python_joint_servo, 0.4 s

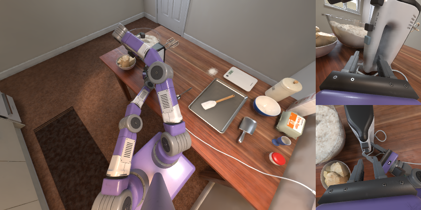R joints 20 45 36 47 107 -97 93, 563 -416 175, -1 -47 -88, -100 3 0, 29. L joints -43 101 30 27 14 -20 122, 559 -475 62, 70 -71 -9, -71 -70 0, 53. Torso joints 19. Camera 17 -45 690, 35 -33 -88, -69 -72 0
right.servo_j([0.353, 0.788, 0.636, 0.821, 1.867, -1.698, 1.616])
right.gripper.move(0.029)
left.servo_j([-0.746, 1.757, 0.526, 0.467, 0.252, -0.352, 2.126])
left.gripper.move(0.053)
torso.move(0.019)

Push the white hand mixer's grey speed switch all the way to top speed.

left.servo_j([-0.746, 1.758, 0.529, 0.466, 0.237, -0.356, 2.138])
left.gripper.move(0.013)
